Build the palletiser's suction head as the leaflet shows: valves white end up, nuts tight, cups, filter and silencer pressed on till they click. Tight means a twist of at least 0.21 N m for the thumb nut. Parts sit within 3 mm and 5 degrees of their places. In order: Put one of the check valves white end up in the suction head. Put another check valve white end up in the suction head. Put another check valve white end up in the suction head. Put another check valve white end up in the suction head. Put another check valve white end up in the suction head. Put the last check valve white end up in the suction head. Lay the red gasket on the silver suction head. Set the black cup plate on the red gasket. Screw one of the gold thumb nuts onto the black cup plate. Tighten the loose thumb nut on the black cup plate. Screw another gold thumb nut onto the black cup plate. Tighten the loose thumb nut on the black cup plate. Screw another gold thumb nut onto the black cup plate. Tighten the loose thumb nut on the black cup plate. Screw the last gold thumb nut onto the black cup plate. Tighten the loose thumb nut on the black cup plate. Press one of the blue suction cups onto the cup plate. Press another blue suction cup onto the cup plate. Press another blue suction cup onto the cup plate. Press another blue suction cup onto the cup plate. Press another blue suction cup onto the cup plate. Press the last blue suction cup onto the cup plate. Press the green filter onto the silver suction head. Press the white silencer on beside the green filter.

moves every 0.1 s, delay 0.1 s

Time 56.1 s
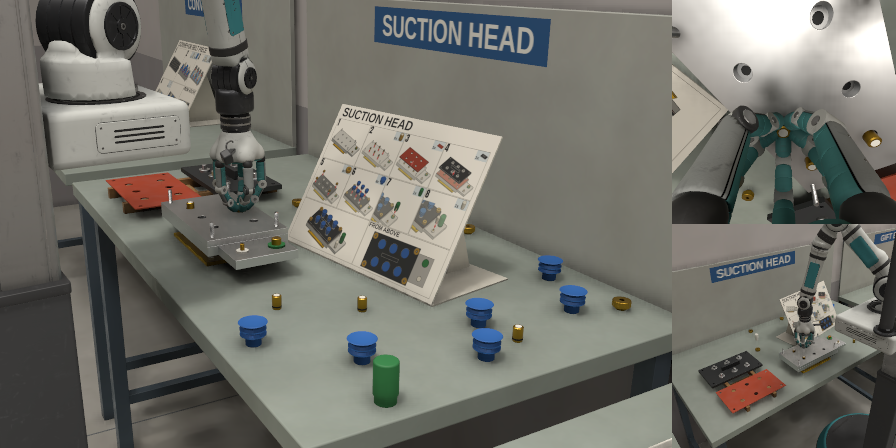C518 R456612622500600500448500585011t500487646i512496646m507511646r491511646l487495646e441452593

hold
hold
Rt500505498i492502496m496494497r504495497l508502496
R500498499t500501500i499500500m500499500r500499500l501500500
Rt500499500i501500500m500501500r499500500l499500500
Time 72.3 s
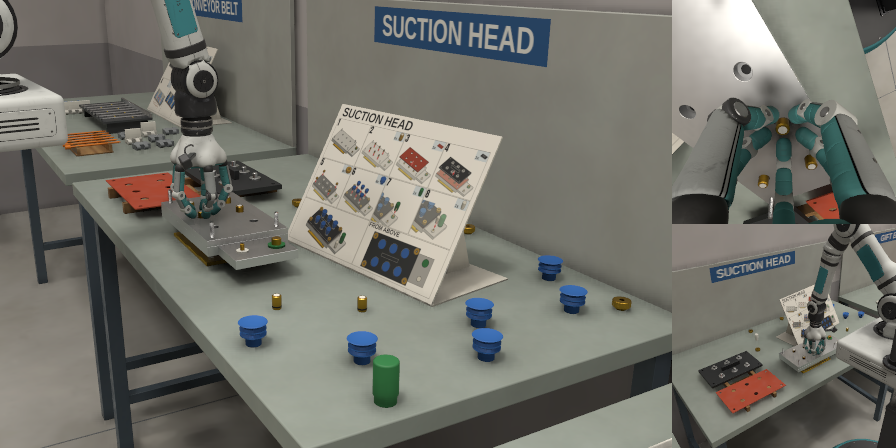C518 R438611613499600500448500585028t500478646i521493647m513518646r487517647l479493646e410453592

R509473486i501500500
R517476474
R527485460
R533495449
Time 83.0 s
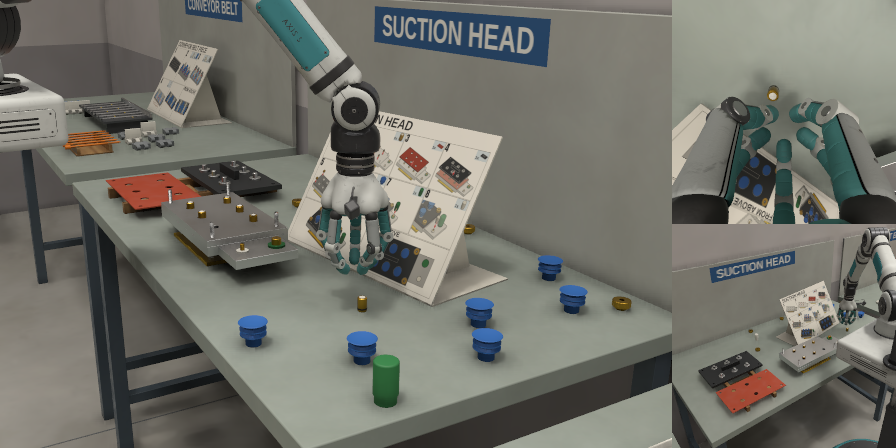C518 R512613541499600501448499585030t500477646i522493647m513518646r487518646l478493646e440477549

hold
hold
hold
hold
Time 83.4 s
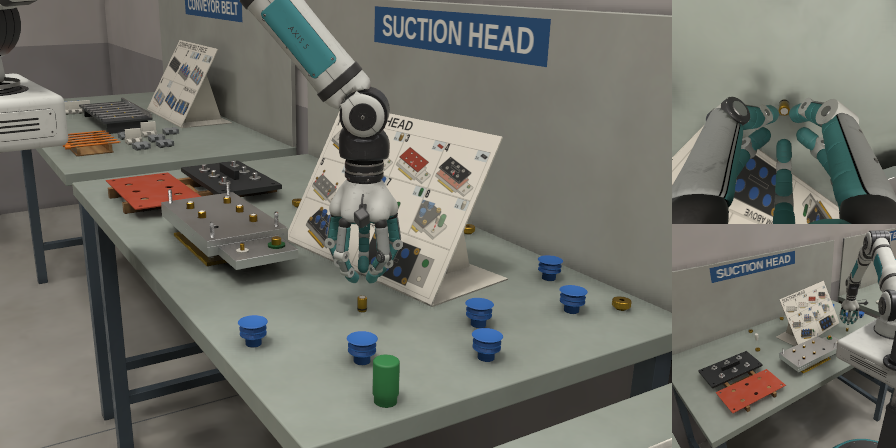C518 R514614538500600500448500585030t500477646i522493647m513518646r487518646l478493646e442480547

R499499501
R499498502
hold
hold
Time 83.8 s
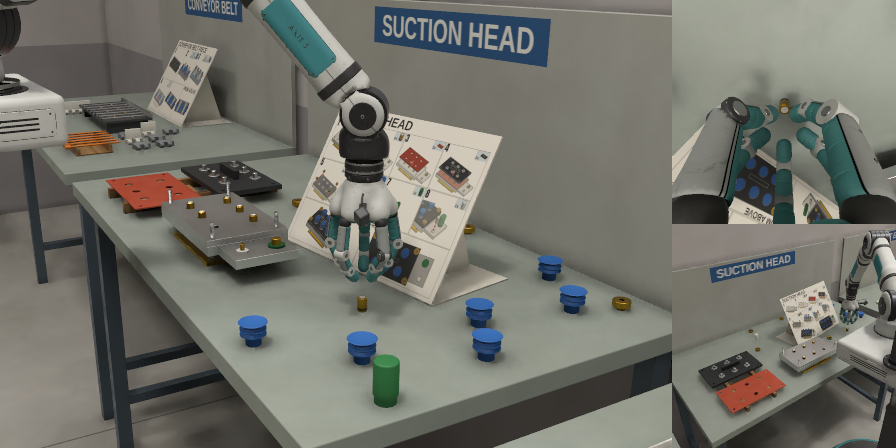C518 R514614538500600500448500585030t500477646i522493647m513518646r487518646l478493646e441480547

hold
R498506499
R498514499
R498519499
R499521500
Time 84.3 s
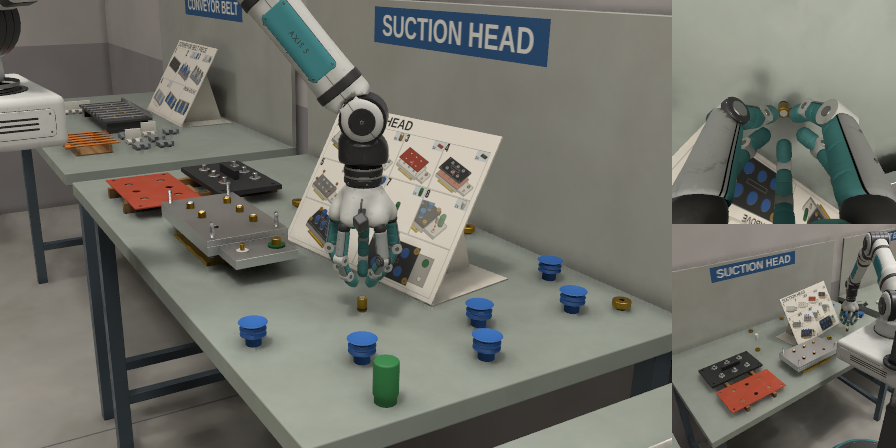C518 R514617538500600500448500585030t500477646i522493647m513518646r487518646l478493646e442482547

R499518500
R498512500
R499505500
hold
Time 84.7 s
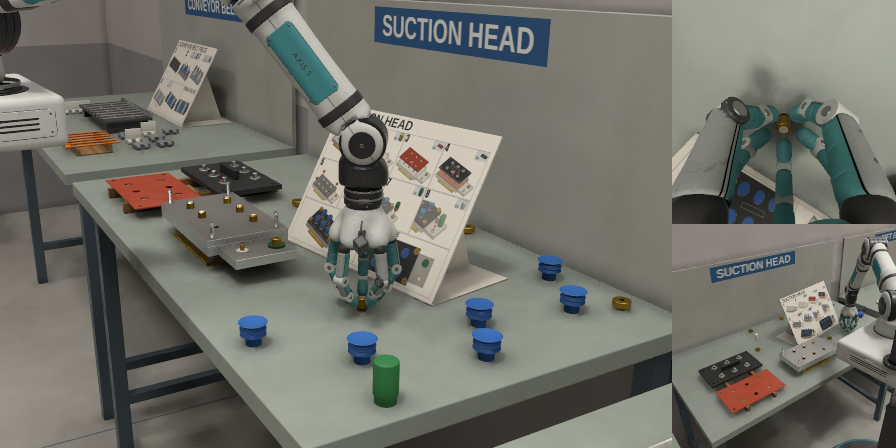C518 R514625538500600500448500585030t500477646i522493647m513518646r487518646l478493646e445488547

hold
hold
Rt500503500i496501500m498497500r502498500l502501500
R499499500500501500500t500505500i495502500m497496500r503496500l504501500
Ri495502500
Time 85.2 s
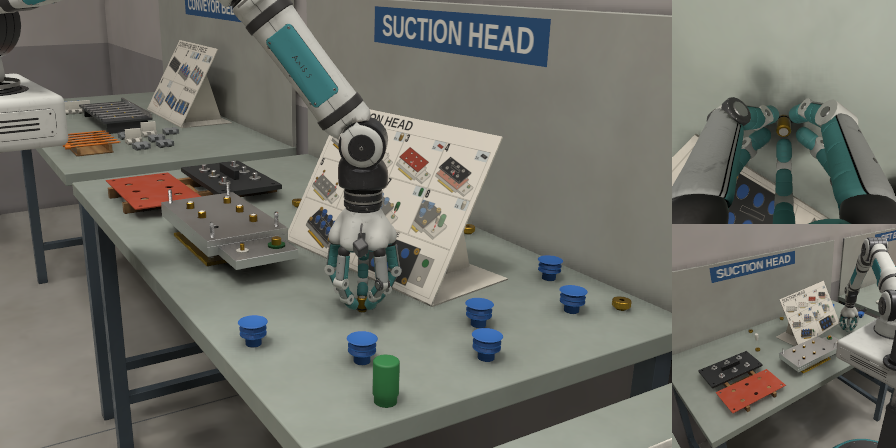C518 R514625538500600500448500586025t500479646i520494647m512516647r488517647l479493646e445488547

R499499500500501500500t500505500i495502500m497496500r503496500l504501500
Rt500505500i495502500m497496500r503496500l504502500
R498499500500501500500t500505500i494502500m497496500r503496500l504502500
Rt500505500i494502499m497495500r503496500l504502500
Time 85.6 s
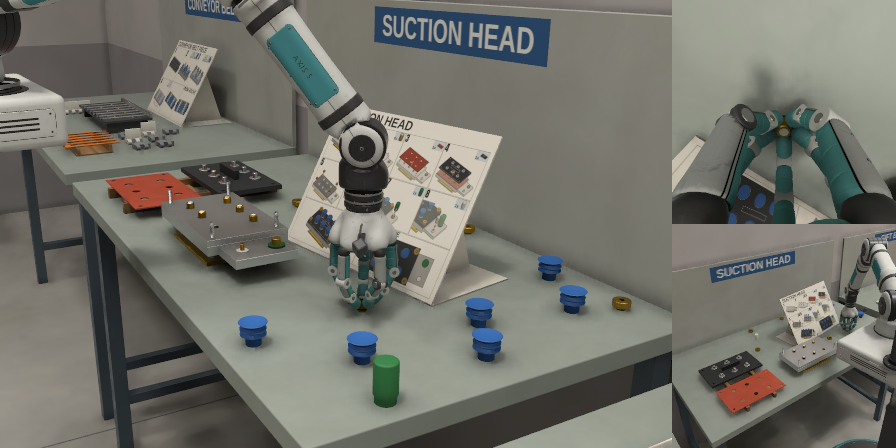C518 R514625538500600500449500586015t500485647i515496647m509513647r491513647l483495646e445488547

R499498500500501500500t500499500m499499500r500499500l505501500
R499497500t500499499i499500499l503501500
R499494500t500506497i492502496m496494496r505494496l505502497
R498487501500498499500t500510495i486504492m492489492r508489492l511503492
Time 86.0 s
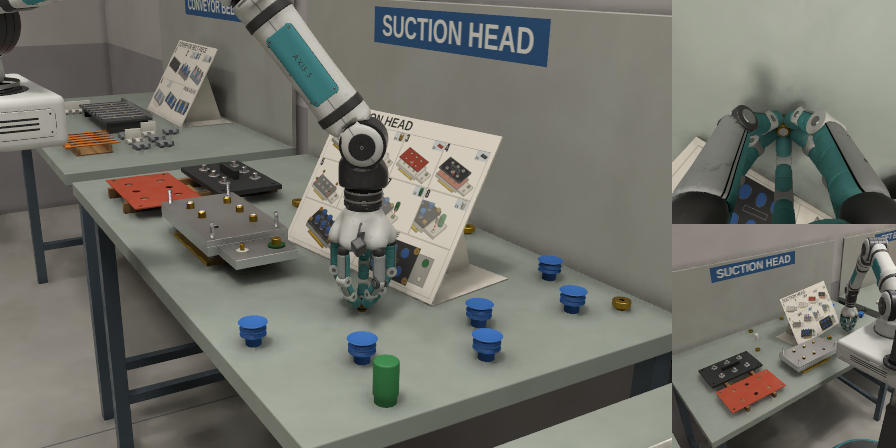C518 R514625538500600500450500587014t500485647i513496648m508512648r491512647l485495648e445487547

R496480503500497499500t500509496r508489493l511503493
R486472511500498500500
R475469521i488504493m493490494
R464473530t500509496i487505492m493490493
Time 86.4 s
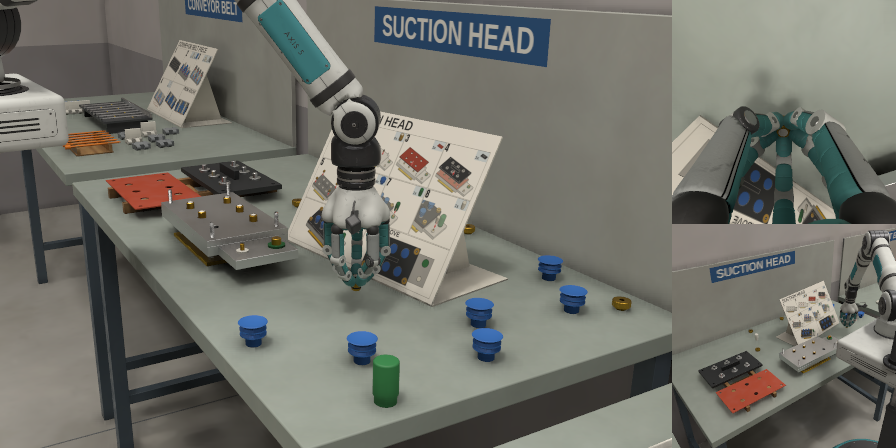C518 R510615541500600500448500585011t500487646i512496647m507511647r492511647l486496646e442480548

R457480536t500510495i486505491m492488492r508488492l512503493
R454485538t500509495i487504492m493490493r507489493l511503494
R454486539t500510495i486505491m492488492r508488492l512503493
R454487539t500509495i487504492m493490493r508489493l510503494
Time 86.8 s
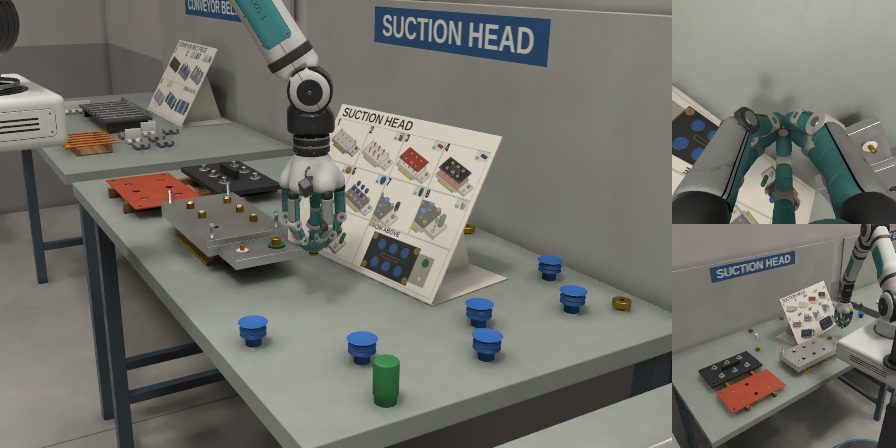C518 R491607557501600500448501585011t500487646i512496647m507511647r492511647l486496646e432464556

R454488539t500510495i486505492m492488492r509488492l512503494
R453489539t500511494i484505490m491487491r509487491l513503492
R453490539l514504492
R454489539r510486491
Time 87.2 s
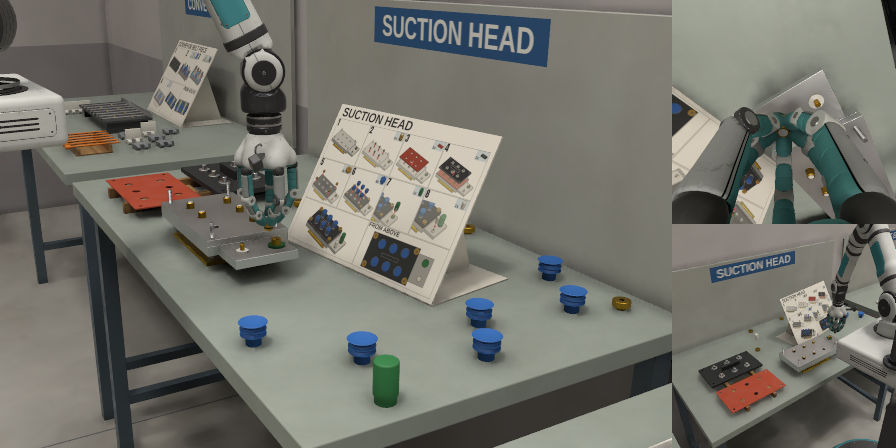C518 R471602575501600500448501585011t500487647i512496647m507511647r492511647l486496646e421453566

R455488538r510486490l514503492
R458490535
R462493532
R473501523
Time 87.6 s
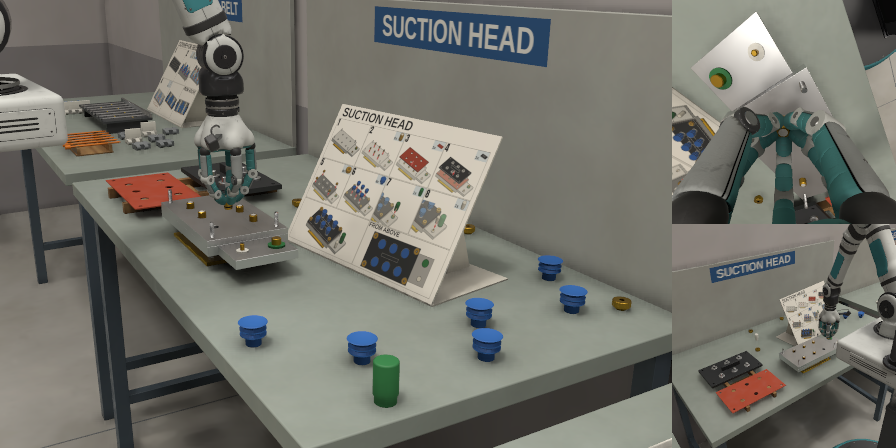C518 R452598592501600499448501585010t500487647i512496647m507511647r492511647l486496646e409445574

R484507513
R494506505t500510494i486505491m492489492r508488492l511503494
R499502500t500509495i488504493m493491494r507490493l509502495
hold
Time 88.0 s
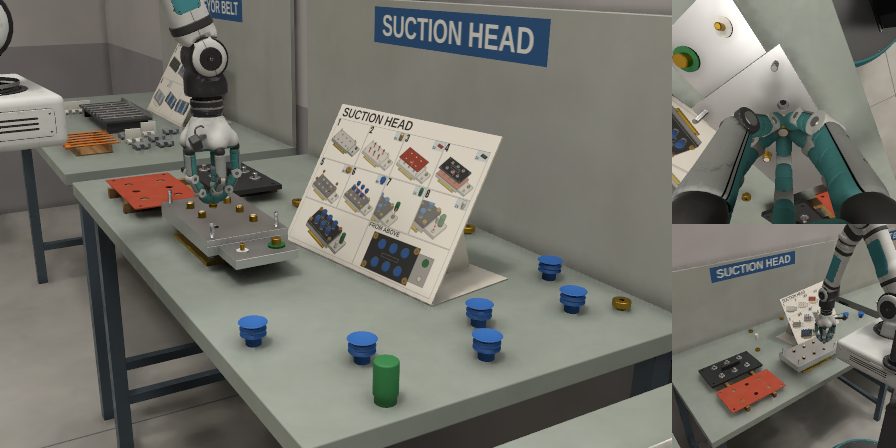C518 R446600598500600500448501585011t500487646i512496647m507511647r492511647l486496646e406445579

hold
hold
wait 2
R500499498
hold
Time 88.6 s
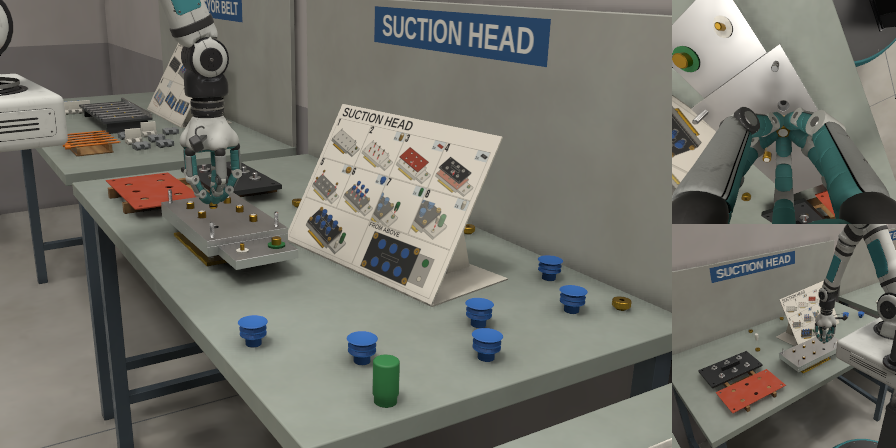C518 R446600598500600500448500585011t500487646i512496647m507511647r491511647l486496646e407445579

hold
hold
R499508499
R499517499
R500520499i488505493l508502496
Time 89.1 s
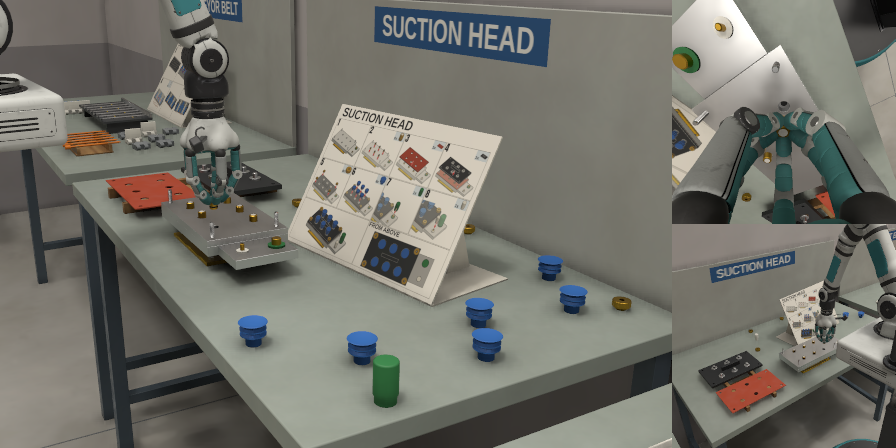C518 R446602597500600500448500585011t500487646i512496647m507511647r491511647l486496646e410448580

R500518499
R499513498
R499508498
R500506499
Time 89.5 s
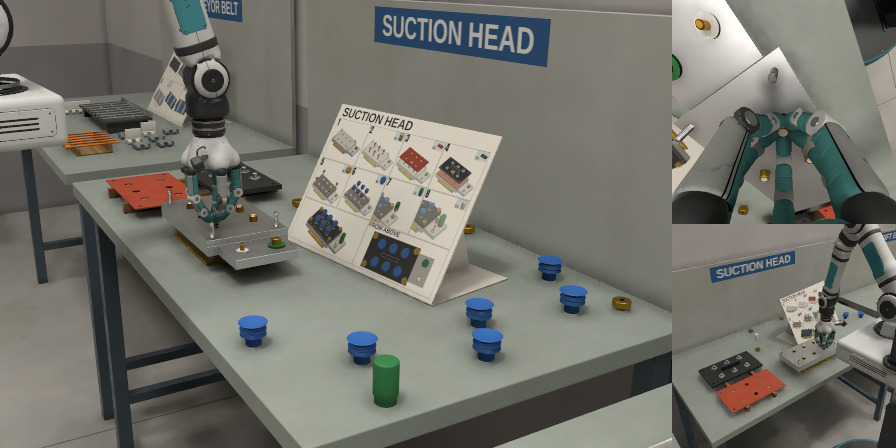C518 R446610597500600500448500585011t500487646i512497647m507511647r491511647l486496646e415452582

R500506499
R499504499
hold
hold
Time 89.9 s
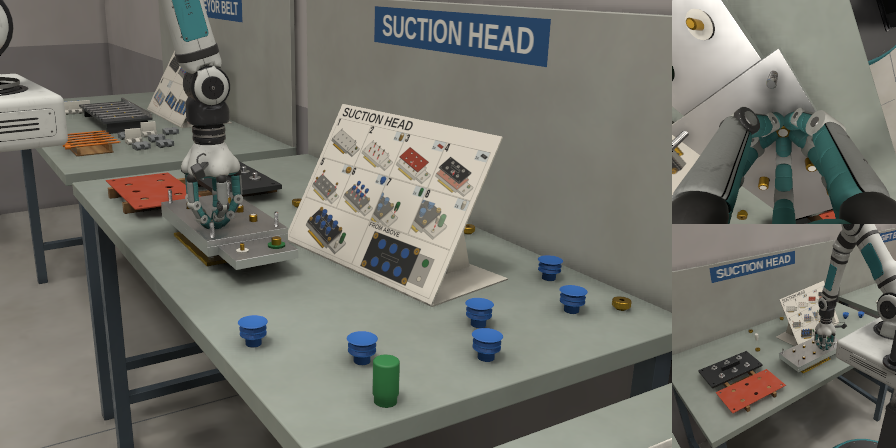C518 R446612597500600500448500585011t500487646i512497647m507511647r491511647l486496646e416453583

hold
R500499499t500505498i494502497m497495497r504494497l504501498
R500498499t500499500i500500501m500499500r500499500l501500500
Ri501500500m500501500r500501500l499500500
Rr500501499
Rt500500499i501500499m500501499r500501499l499500499
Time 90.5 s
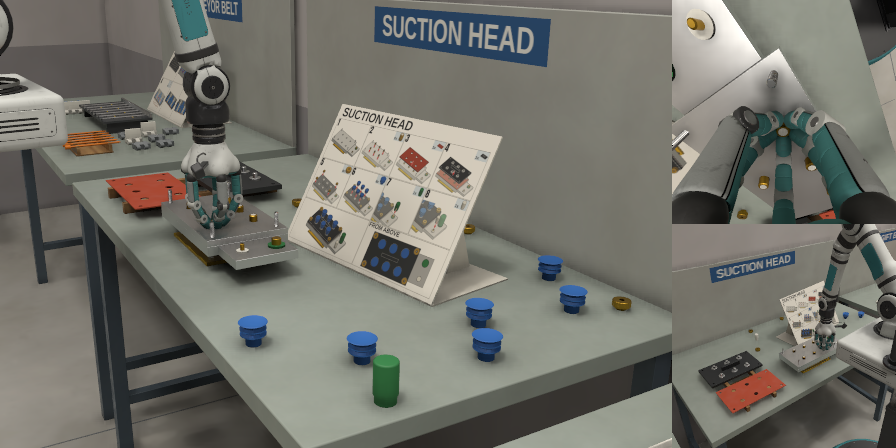C518 R446612597500600500448500585014t500485647i513496648m508512647r491512648l485495647e416453583

Rt500499499m501501499r499501499
Rt500495500i505498500m503504500r497504500l495498500
Rt500493500i508497500m505506500r496505500l494497500
Rm504504500r497504500l495498500
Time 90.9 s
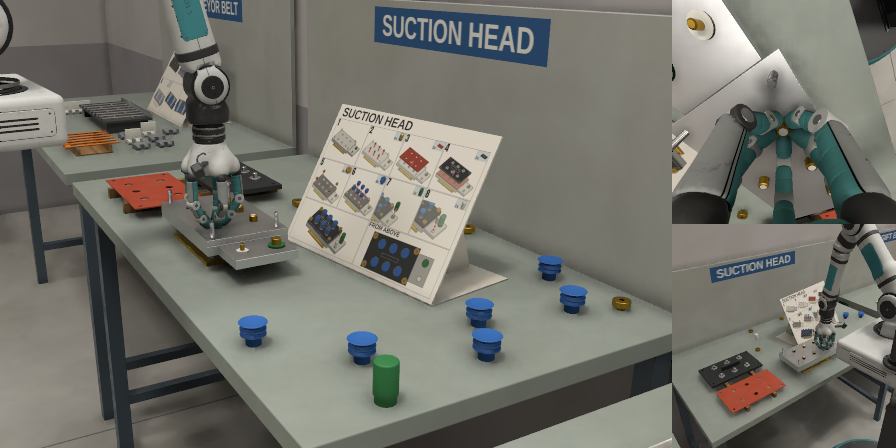C518 R446612597500600500448500585018t500484646i515496647m509514647r489514646l483495646e416453583

Ri504498500r499502500l498499500
R499493500t500498500i502499499m502502500r499501500l499499500
R499482500t500495500i505498499m503504500r497504500l496499500
R494475508501500500500t500492500i508498500m505506500r495506500l493498500
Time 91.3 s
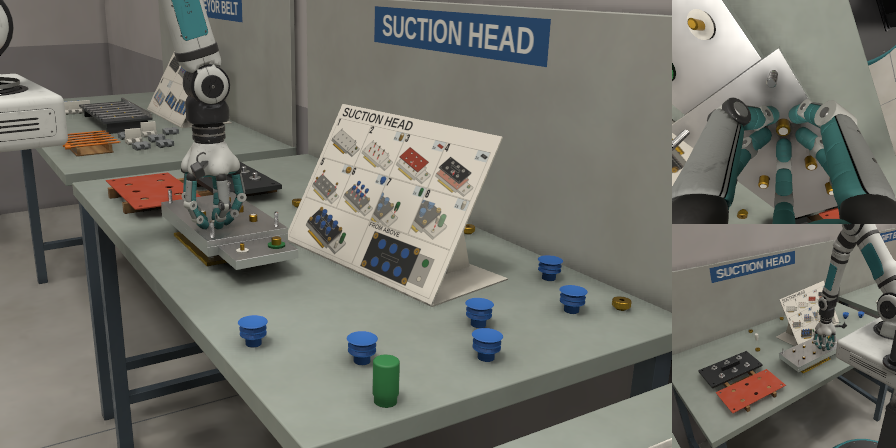C518 R446611597500600500448500585028t500478646i521493647m513518646r487518647l479493646e415452582

R487475521t500490500i510497500m506508500r494508500l490497500
R479482536501501501500t500489500i511496500m507509500r494509500l489496500
R472491549t500489500i511496500m507510500r493510500l488496500
R469497556501501501500t500489500i511496500m507510500r493510500l489496500
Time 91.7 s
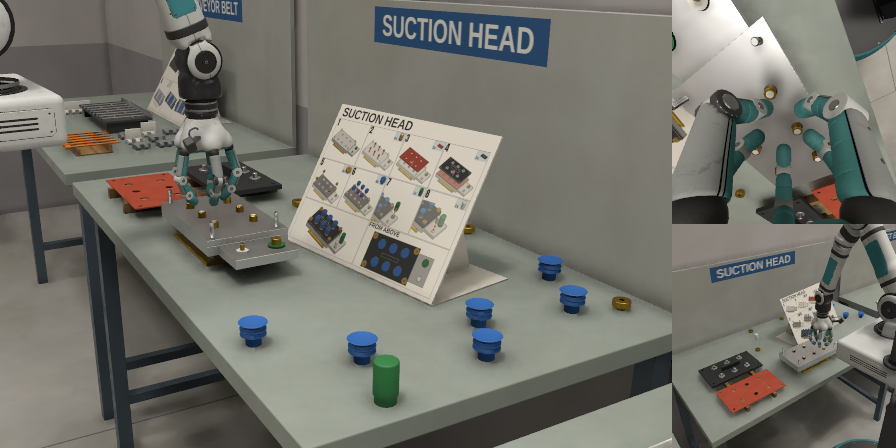C518 R441601607500600501448499586049t500467646i531490646m519526646r481526646l469490646e405446584

R468498557t500489500i511496500m507510500r493510500l489496500
R468498557502501501500t500489500i511496500m507510500r493510500l489496500
R469497557503501501500t500489500i511497500m507509500r493510500l489496500
R470498557502501502500t500489500i511497500m507509500r493509500l489497500
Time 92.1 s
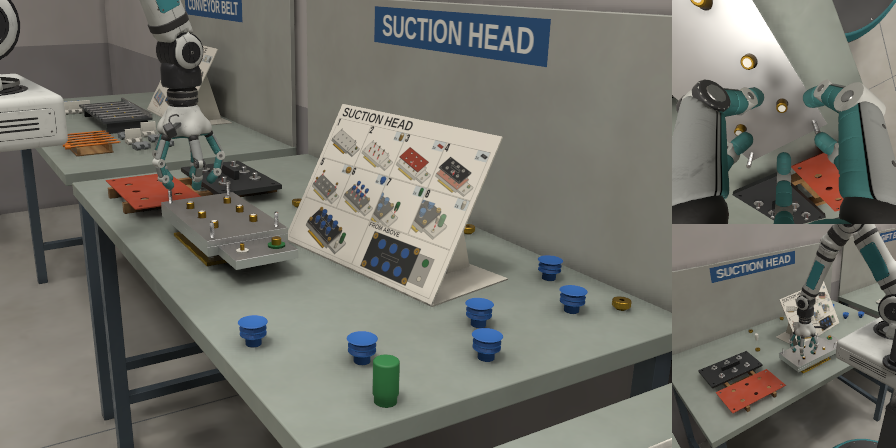C518 R428600632500600502450498586078t500453646i544485646m527538646r473538647l456485646e397447596

R471502558502501502500t500489500i511497500m507509500r493509500l488497500
R471506559502502502500t500489500i512496500m507510500r493509500l488497500
R471508558t500489500i512496500m507510500r493510500l489496500
R471510557502501501500t500489500i511496500m507510500r493510500l489496500
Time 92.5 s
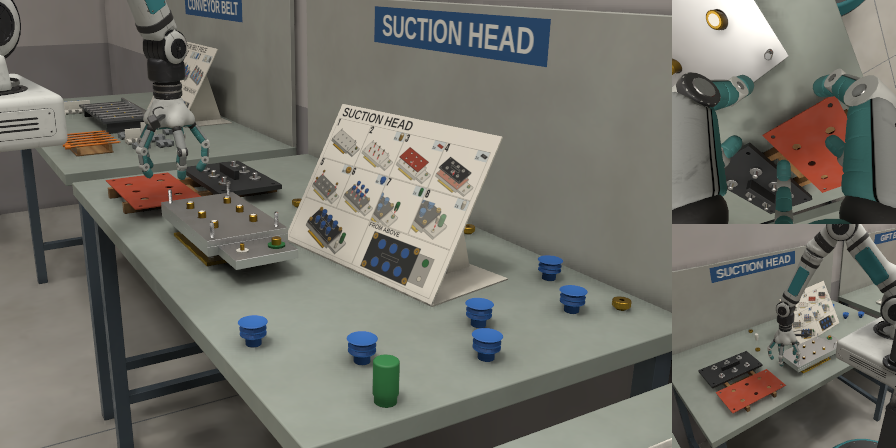C518 R415601659498600503452496587105t500439646i557482646m535549647r464549647l442482646e390452608

R470511557503501501500t500489500i511496500m507509500r493510500l489496500
R471512556t500489500i511496500m507509500r494509500l489496500
R472512553t500490500i511497500m507509500r494509500l489496500
R476510545t500489500i511497500m507509500r494509500l489497500
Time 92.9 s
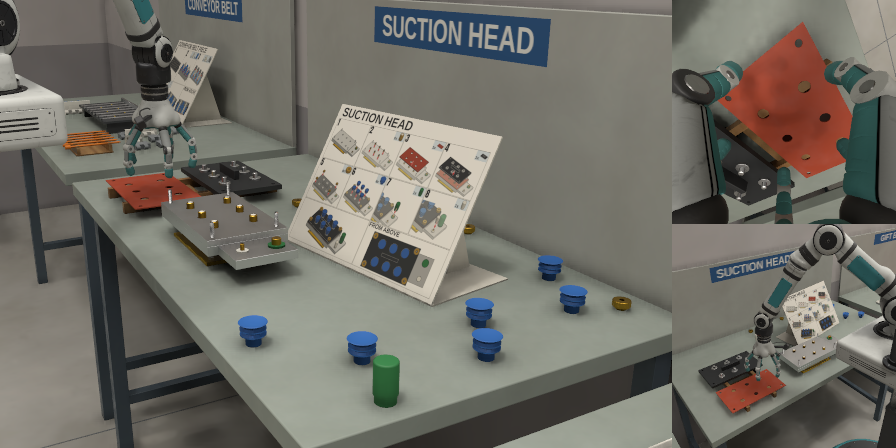C518 R403606685497600505453494588134t500424647i571477647m544560647r456561647l429477647e385462622

R482507533t500491501i510497500m506509500r493509500l490497500
R489503518t500495501i507498500m504506500l493498500
R496500506t500496500r498503500
hold
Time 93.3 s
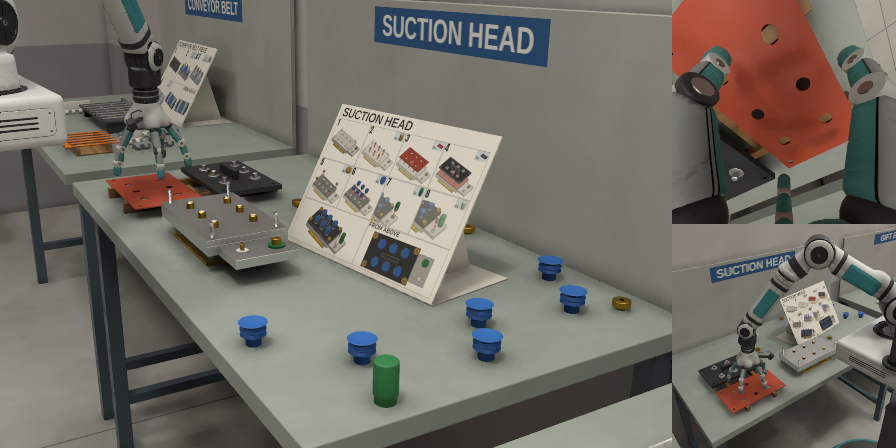C518 R395610700497600505453494588158t500412647i585473647m552572647r447572647l415472647e380471630

R500499499
hold
Rt500484490i511496494m507509494r493509494l490497494
Rt500481488m508511493r492511493
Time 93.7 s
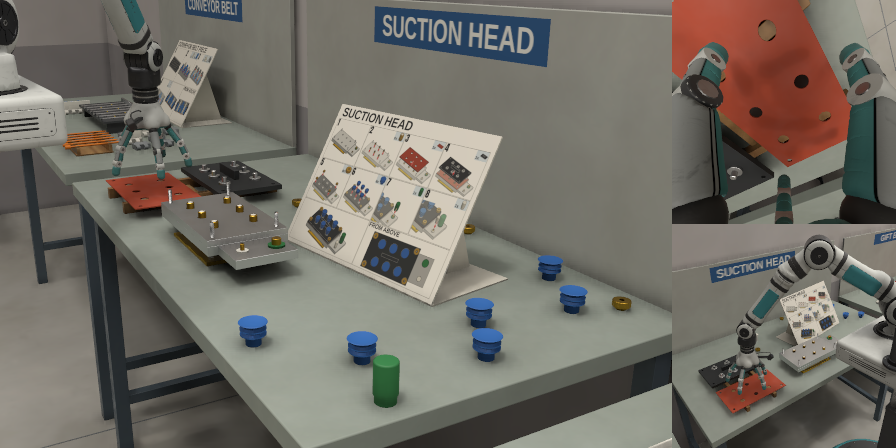C518 R394610701497600506453493588158t500409647i586472647m553573647r447573647l414472646e380471630

Rt500480487i510496494m508511493r492511493l490497494
Rt500485488i506498496m507510492r493510492l494498496
Rm506509493r494508493
Rt500495495m506508493r495507493l498499499
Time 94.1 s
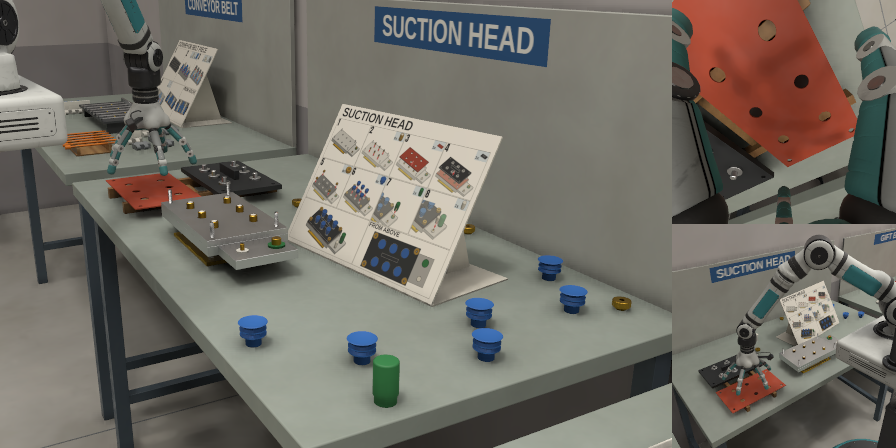C518 R394610701497600506453493588158t500384630i598468640m563586638r437586638l403469640e380471630

Rm505507493r495507493
hold
hold
hold
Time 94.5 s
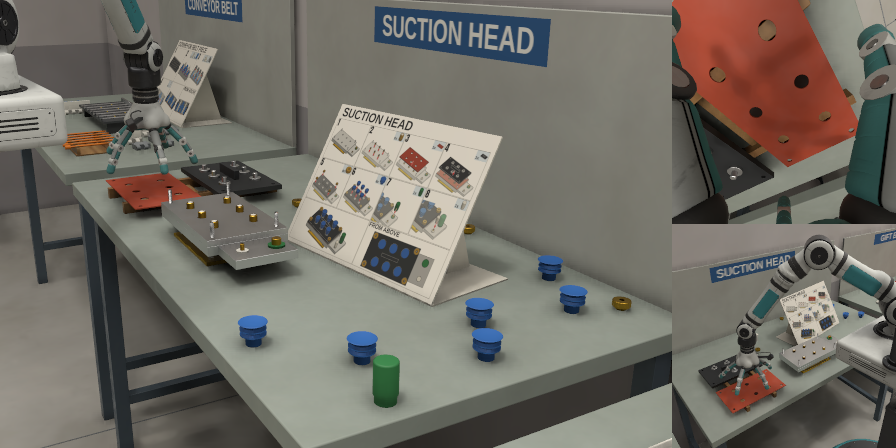C518 R394610701497600506453493588158t500382627i599468639m568594630r432594630l401468639e380471630

R500507499
R500516499
R500521499500501501500
R500520499
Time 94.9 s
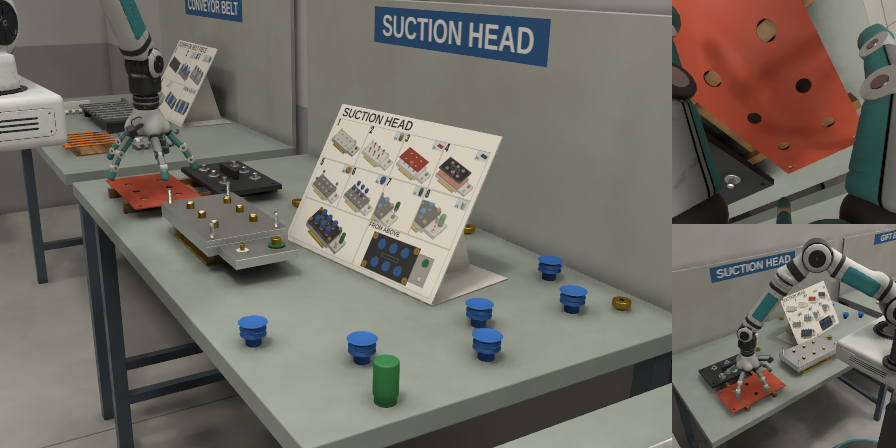C518 R394614701497600506453493588158t500382627i599468639m569595630r431594630l401468639e381474631

R500515498
R500509498
R500505499
R500505499
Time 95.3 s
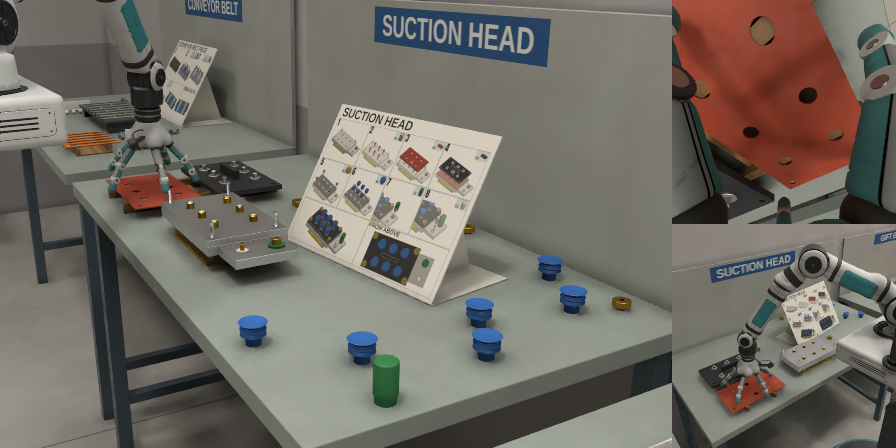C518 R395621701496600506454493588158t500382627i599468639m569595630r431594630l401468639e382479634

R500505498
R499505498
R499505499
R500504499
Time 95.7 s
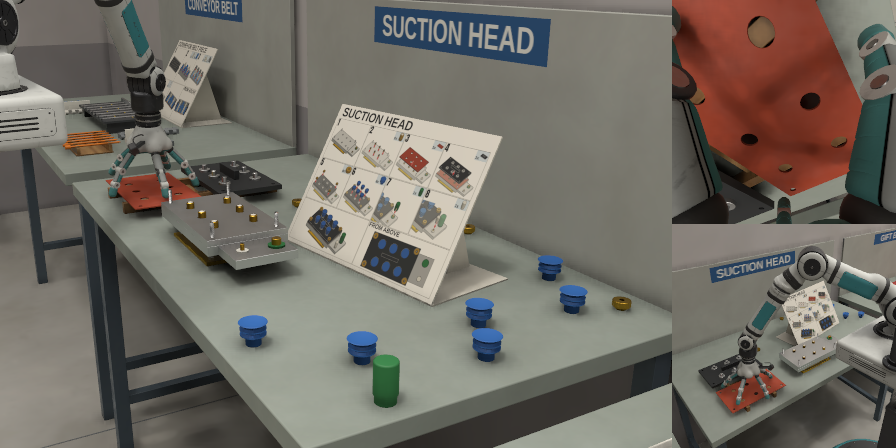C518 R394624700496600506454493588158t500382627i599468639m569595630r431594630l401468639e382480635

R500502499
hold
Rt500501501
Rt500502502
Rt500503503i494502504l506502504
Rt500504503i488504506l512504506
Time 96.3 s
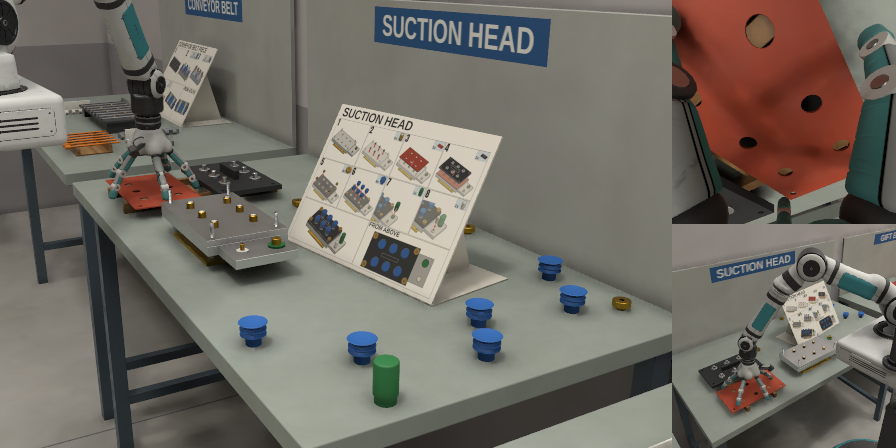C518 R395625701496600506454493588158t500382627i599468639m569595630r431594630l401468639e382482636

Ri486505507l514505507
Ri486505506l514505506
Ri487504504l513504504
Ri485504505l515504505
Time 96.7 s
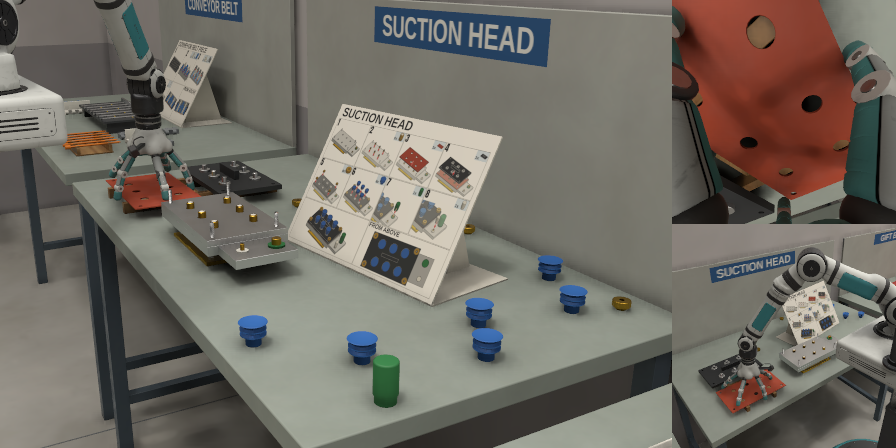C518 R395625700496600505454494588158t500384629i586473646m569595630r431594630l414473646e382482635

hold
hold
Rt500502502
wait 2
R499488499
R500476498
R504465493t500497497i486502504
R508460485t500497497i486501504l514501504
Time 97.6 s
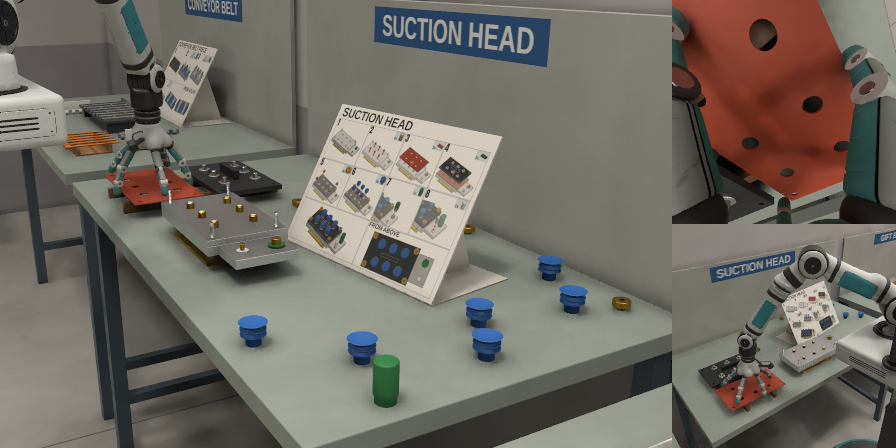C518 R394620701496600506454493588158t500385630i586474646m569595630r431594630l414474646e382478634

R516465475
R522475465t500499499
R525482460
R526486458
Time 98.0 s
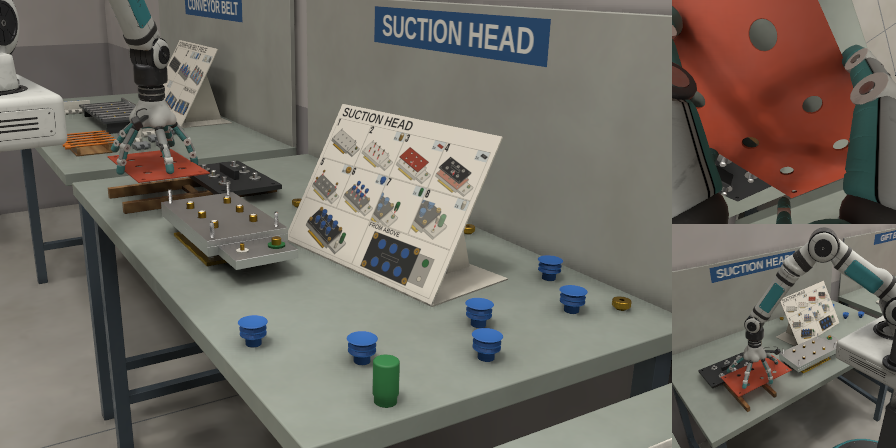C518 R401606690496600506454493588158t500382627i586474646m569595630r431594630l414474646e384464624

R527489457
R527491457
R527493457
R528495457
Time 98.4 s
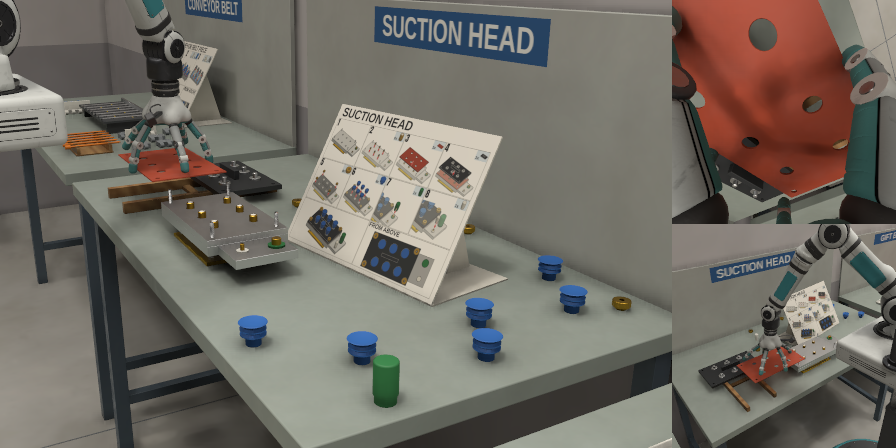C518 R414601669496600507454492588158t500382627i586474646m569595630r431594630l414474646e391454611

R528497457
R528498457
R528498457
R528498457
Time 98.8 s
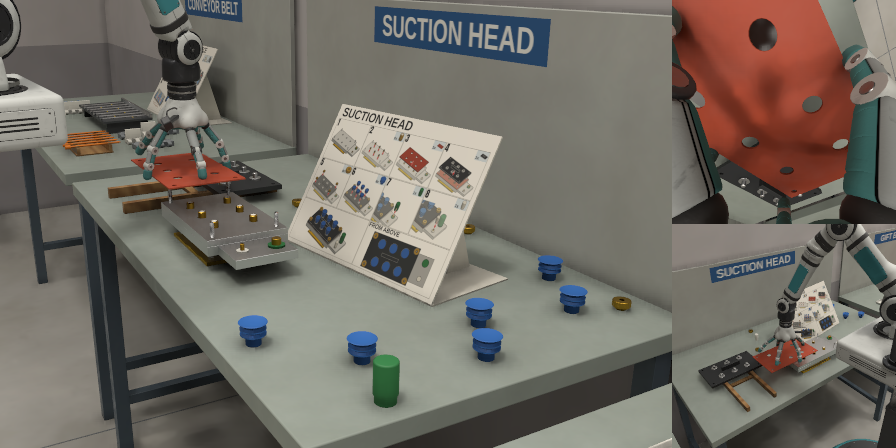C518 R425600653496600507454492588158t500382627i586474646m569595630r431594630l414474646e396451604

R527499456
R527499457
R527500458
R526502460
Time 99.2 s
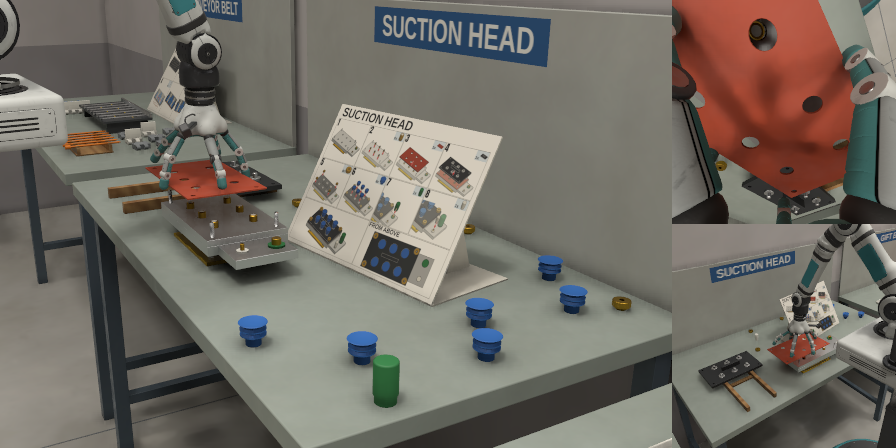C518 R439600631496600507454492588158t500382627i586474646m569595630r431594630l414474646e404449592

R519507470
R511511482
R505508492
hold
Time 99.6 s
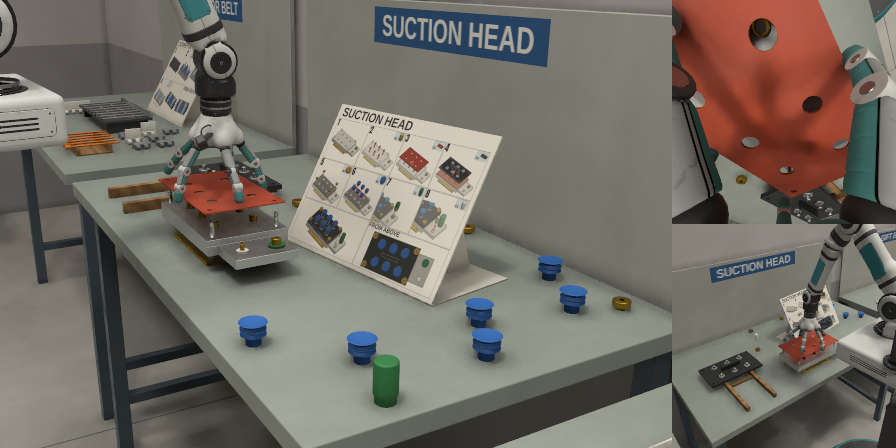C518 R446603621496600506454492588158t500382627i586474646m569595630r431594630l414474646e409451589

hold
hold
R500500498
R500503498
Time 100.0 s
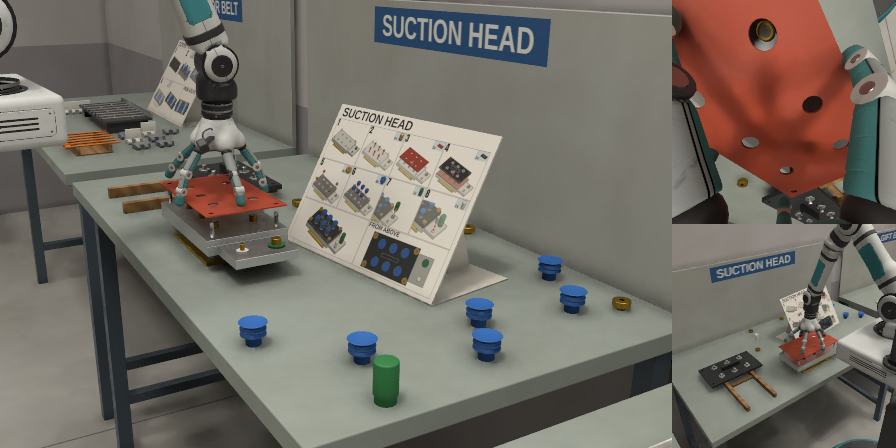C518 R446604620496600506454493588158t500382627i586474646m569595630r431594630l414474646e410451590

R500504498
R500504498
R500504498
R499504498501500500500
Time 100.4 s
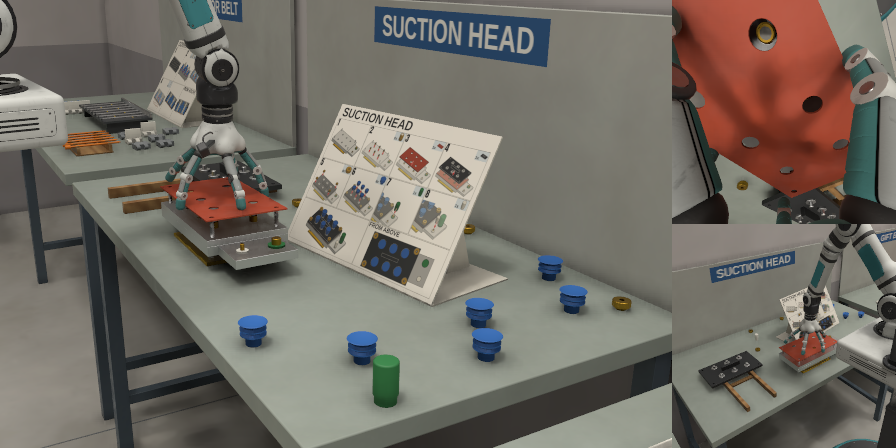C518 R446606620496600506454493588158t500382627i586474646m569595630r431594630l414474646e411452590

R499504498
R500504498
R500504499
R500504499
